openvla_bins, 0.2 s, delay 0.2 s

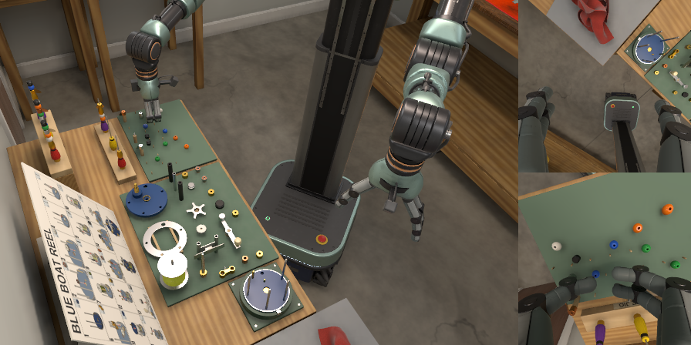R -317 -170 1379, -8 66 75, 31 73 -61, 17, tips 0 -18 129, 12 16 130, -12 16 131. L 226 82 879, -7 66 75, -92 -34 21, 126, tips 0 75 145, 12 -74 147, -12 -74 147. Base. Camera 1007, 7 -66 -75

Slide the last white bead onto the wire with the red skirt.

129 113 145 131 111 107 34 128 128 128 128 128 128 128 128 128 128 128 128 128 128 128 255 128 128 128 128 128 128 128 128 128 128 128 128
